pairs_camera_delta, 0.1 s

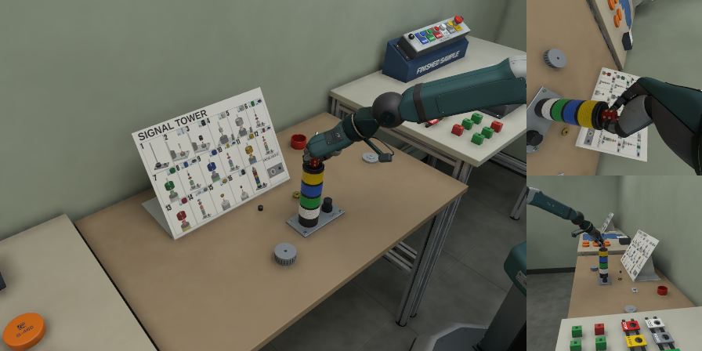R 128 -39 1055, -16 32 93, -96 16 -22, 9, tips 15 30 124, 15 63 125, 7 45 63. Base. Camera 827, 1 -80 -61

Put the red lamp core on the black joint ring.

position x=+0 y=+1 z=-2 rotation rx=-0.1 ry=-0.1 rz=-0.1 grip=-1 thumb thumb_x=+0 thumb_y=-1 thumb_z=+0 index index_x=+0 index_y=+1 index_z=+0 middle middle_x=+0 middle_y=+0 middle_z=+0 | base forward=+0 left=+0 turn_left=+0.0
